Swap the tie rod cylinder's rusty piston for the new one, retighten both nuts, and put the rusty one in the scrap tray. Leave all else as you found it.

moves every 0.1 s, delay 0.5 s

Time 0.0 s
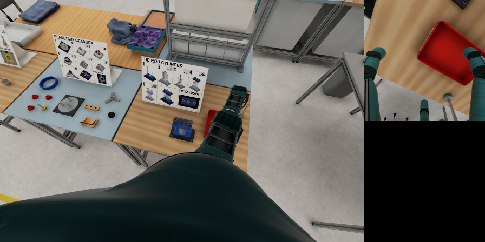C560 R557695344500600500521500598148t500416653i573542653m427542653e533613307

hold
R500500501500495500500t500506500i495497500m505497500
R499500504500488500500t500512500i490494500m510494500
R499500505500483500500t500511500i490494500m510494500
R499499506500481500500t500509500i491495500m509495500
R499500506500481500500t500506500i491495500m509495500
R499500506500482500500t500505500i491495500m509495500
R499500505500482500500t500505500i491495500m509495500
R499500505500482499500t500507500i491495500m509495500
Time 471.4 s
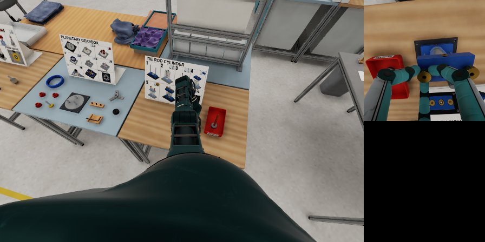C560 R511693361500600500435500576020t500482651i515509651m483510652e500617311

Rt500492500i507504500m494504500
Rt500492501i508505501
Rt500494501i506504501
hold
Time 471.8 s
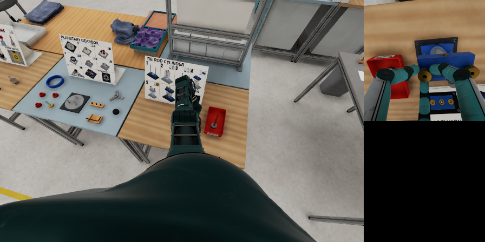C560 R511693361501600500435501576025t500480652i518510652m481511652e500617312

R500499500500496500500
R500498500500489500500t500499500
R500498500500478501500
R500499500500466501500
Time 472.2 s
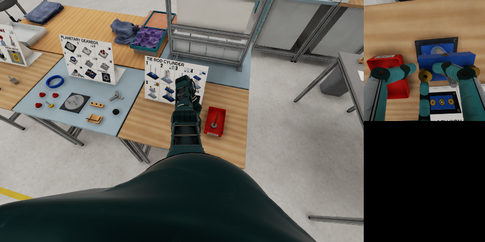C560 R511693361501600500435501576039t500473652i524514652m476514652e500617312

R500500499500460500500
R499500499500458499500
R499500500501458499500
R500500500501458500500
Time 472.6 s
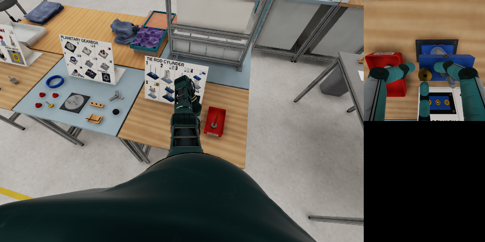C560 R511693361500600500426500568042t500471652i525515652m475514652e499619310

R500501499500463500500
R501503499500473500500
R500503500500484500500
R500502500500493500500
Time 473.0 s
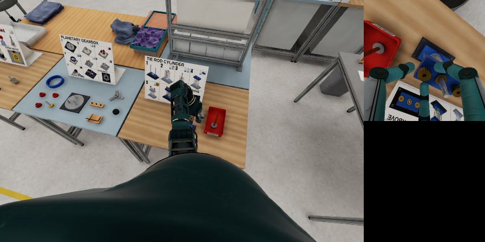C560 R511692361500600500400500507042t500471652i525515652m475514652e497631297

hold
hold
hold
Rt500505500i496498500m504497500
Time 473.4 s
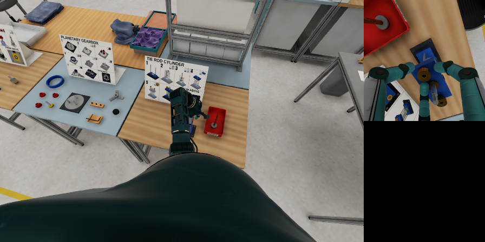C560 R511693361500600500406500467042t500471652i525515652m475514652e498636290

Rt500511500i491495500m509495500
Rt500512500i490494500m510494500
Rt500503500i498499500m502499500
Rt500505498i493496497m508496497
Rt500511495i487492493m515492492
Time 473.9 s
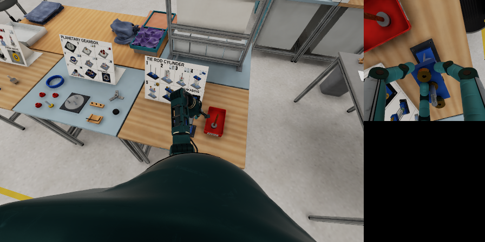C560 R511693361500600500407500464042t500471652i525515652m475514652e498637289

Rt500516492i480489489m521488488
Rt500513494i485491492m517490491
R500499499500512500500t500511494i486492492m516491491
R500499499500534500500
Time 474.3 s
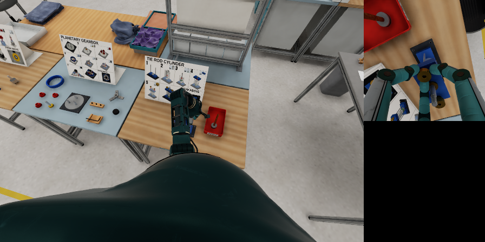C560 R511693361500600500407500464025t500480653i518510652m482511653e498637289

R500499500500550500500
R500499500500554500500t500512494i486492492m517490490
R500499500500554500500t500514493i483490490m519489489
R501499500499555500500t500516492i481489488m521488487
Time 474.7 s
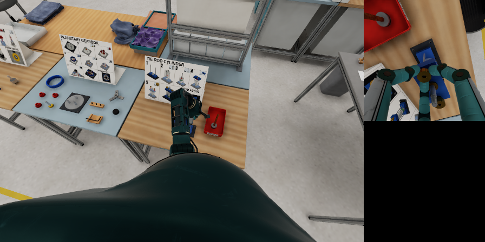C560 R511693361500600500406500466020t500482652i515509651m484509652e498637289

R501498499499543500500t500517492i480488488m522487486
R501498499499521499500
hold
hold
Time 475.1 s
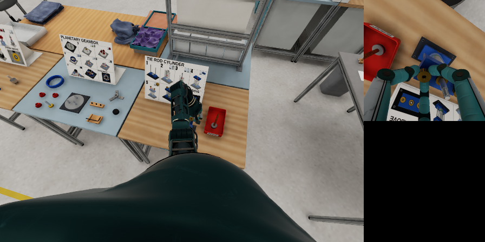C560 R511694361500600501411499545020t500482651i515509651m484509652e498625304

hold
Rt500508496i489494494m512493494
Rt500499500i499500500m501500500
Ri501500500m499500500
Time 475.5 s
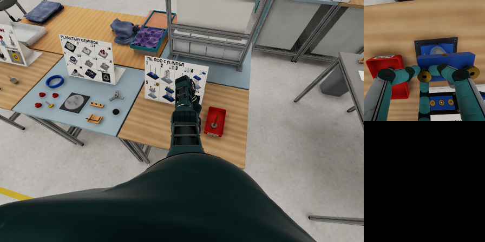C560 R511693360501600499435501576019t500483651i515509651m484509652e500616311

Rt500498500i501501500m499501500
Ri501501499m499501499
Rt500497500i502501499m499501499
Rt500492500i507504500m494504499
Rt500492501i508504501m493504500
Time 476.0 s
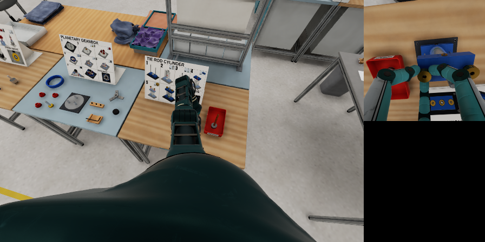C560 R511693361500600499435501576021t500482652i516509651m483510652e500616312

Ri506503501m495503500
Rt500497501m498501501
R500499500501496500500
R500498500500488501500t500499500
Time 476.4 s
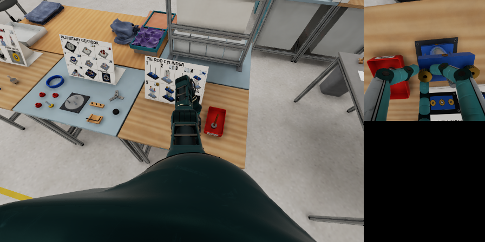C560 R511693361501600499435501576027t500479652i519511651m481511652e500617312

R500498500500478501500
R500499501500467500500
R500500499500460499500
R499500499500458500500
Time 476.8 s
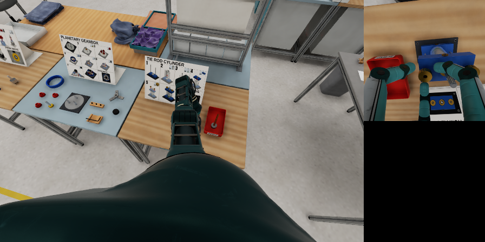C560 R511693361500600500434501575041t500472653i525514652m475515652e500618311

R500500499500458500500
R500500500501458500500
R500501500501463500500
R500503499500473499500
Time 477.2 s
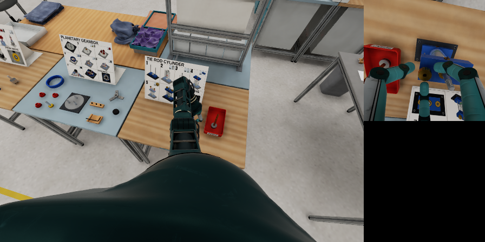C560 R511692361500600500411500545042t500471653i525514652m475514653e498626303

R501503499500484500500
R500502500500493500500
hold
hold
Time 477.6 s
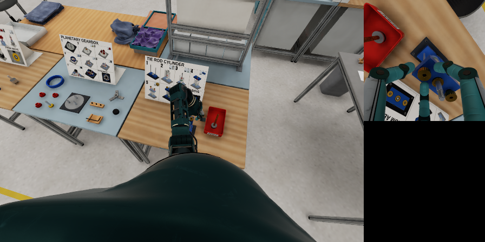C560 R511692361500600500401500484042t500471653i525514652m475514653e498635292

hold
Rt500506500i496498501m505497500
Rt500511500i491495501m510494500
Rt500512500i490494500m511494500
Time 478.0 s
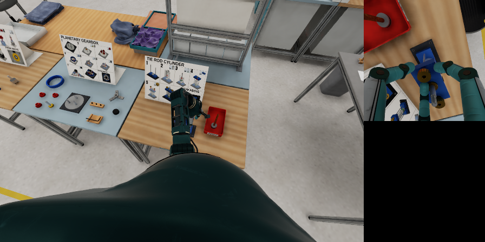C560 R511693361500600500407500464042t500471653i525514652m475514653e498637289

Rt500503499i496498498m504498498
Rt500507496i490494494m511494494
Rt500513493i485491491m517490490
R500500499500512500500t500511495i488493494m514492493
R500499499500534500500t500512495i487492493m516491491
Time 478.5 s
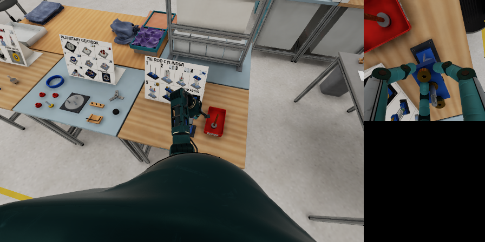C560 R511693361500600500407500464029t500478653i520512653m481511653e498637289

R500499500500549500500
R500499500500554500500i486492493m517490491
R500499500500555500500t500514493i484491491m519489489
R501499500500554500500t500516492i482490489m521487487
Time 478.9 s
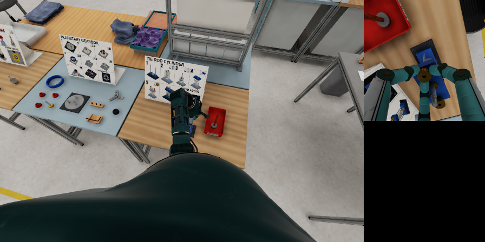C560 R511693361500600500407500464021t500482651i516509651m483510652e498637289

R501499500500542500500t500517491i481489488m522487486
R501498499499521500500m522487486
hold
hold
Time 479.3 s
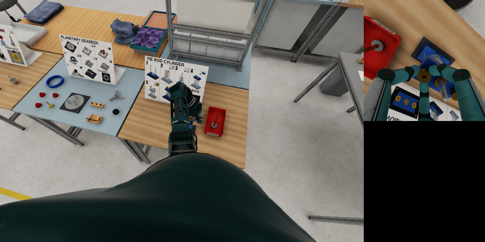C560 R511694361500600500407500536020t500482651i515509651m483510652e498625304

Rt500512494i485491492m517490490
Rt500504498i495497498m506496497
Rt500499500i501500500m499500500
Rt500499500
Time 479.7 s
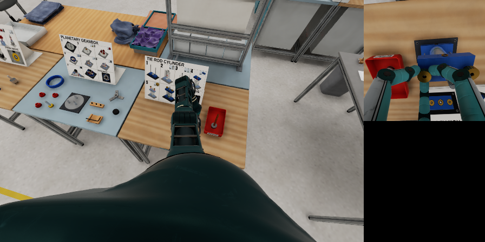C560 R511693361500600500435500576020t500483651i515509651m484509651e500617311

Rt500498500i501501500m499501500
Rt500498500i501501500m499501500
Rt500494500i505503499m496502499
Rt500492501i508504500m493504500
Rt500493501i506504501m495503500
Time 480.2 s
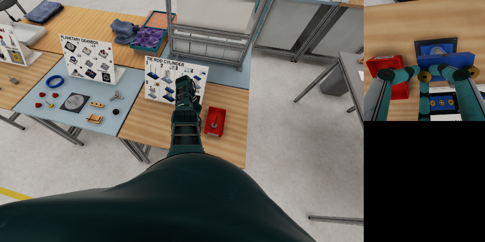C560 R511693361500600499435501576023t500481651i517510651m482510652e500617311

Rt500495501
R500500500500499500500
R500499500500492500500
R500497501501483500500
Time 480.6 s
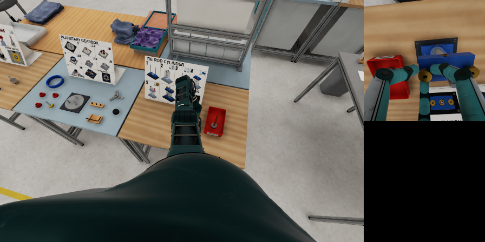C560 R511693361500600499435500576030t500477651i520511651m479512652e500617312

R499498500501472500500
R500500500500463500500
R500500499500459500500
R500500500500458500500
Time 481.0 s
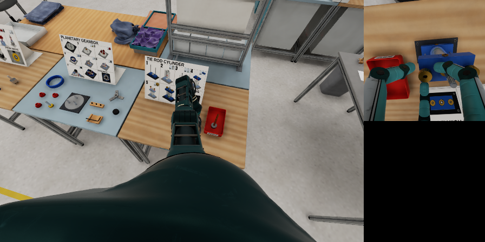C560 R511693361500600499433500575041t500471652i525514652m475514652e500618311

R500500500500458499500
R500501499500460499500
R500502499501468500500
R500503500501478500500
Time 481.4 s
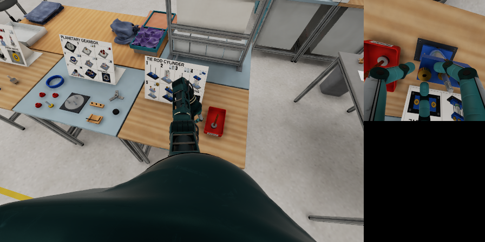C560 R511692361500600500407500537041t500471652i525514652m475514652e498628301

R500502500500489500500
R500501500
hold
hold
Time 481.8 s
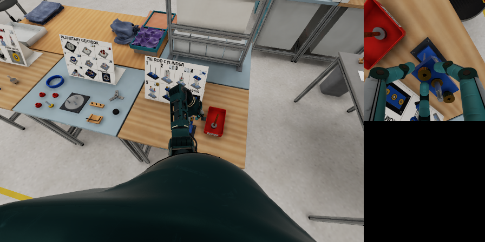C560 R511693361500600499402500478041t500471652i525514652m475514652e498636291

Rt500503500i498499500m501499500
Rt500508500i493496500m506496500
Rt500512500i490494500m509495500
Rt500511500i490494500m510494500
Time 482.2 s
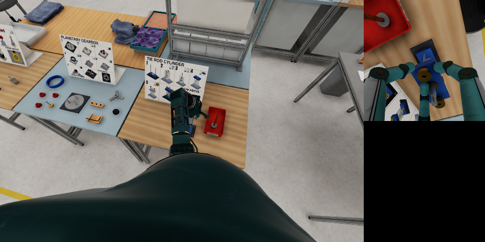C560 R511693361500600500407500464041t500471652i525514652m475514652e498637289

Rt500505500i495497500m504498500
Rt500502499i499499499m501499499
Rt500509495i490494494m510494494
Rt500516492i482490489m519489489
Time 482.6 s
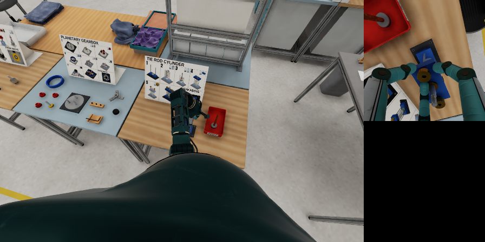C560 R511693361500600500407500464029t500478653i520512653m480512652e498637289

R500500500500501500500t500520489i477487485m524486485
R500500500500512500500t500517492i481489489m521488488
R499499500500523500500t500513494i486492492m517490491
R499499501500528500500
R500499501500529500500
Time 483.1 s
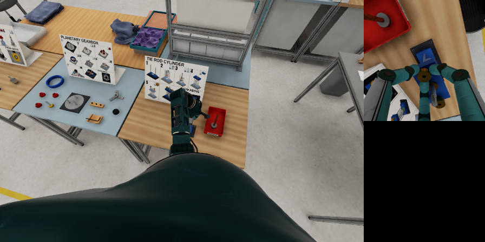C560 R511693361500600500407500464022t500481653i516509652m482510652e498637289

R500499501500529500500t500514493i485492492m518489490
R500499501500530500500t500516492i482490490m521488488
R500499501500530500500t500518491i480489488m523486486
R501499501500529500500t500519490i479488487m524486485
